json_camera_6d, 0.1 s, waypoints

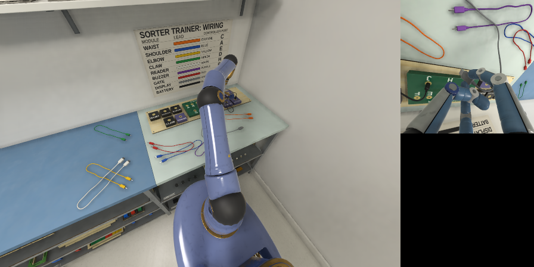R 75 -173 824, -28 70 65, -92 0 -40, 22, tips 0 28 102, 13 3 144, -14 3 145. Base. Camera 654, 0 -64 -77
{"arm": {"position": [0.075, -0.173, 0.824], "rotation": [0.274, 0.713, -0.645, -0.919, -0.004, -0.395], "gripper": 0.022, "thumb": [0.000, 0.028, 0.102], "index": [0.013, 0.003, 0.144], "middle": [-0.014, 0.003, 0.145]}, "base": [0.000, 0.000, 0.000]}

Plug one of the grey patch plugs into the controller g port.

{"arm": {"position": [0.055, -0.183, 0.831], "rotation": [-0.012, 0.738, -0.674, -0.911, -0.286, -0.296], "gripper": 0.007, "thumb": [0.000, 0.028, 0.101], "index": [0.000, 0.000, 0.137], "middle": [0.000, 0.002, 0.139]}, "base": [0.000, 0.001, 0.000]}
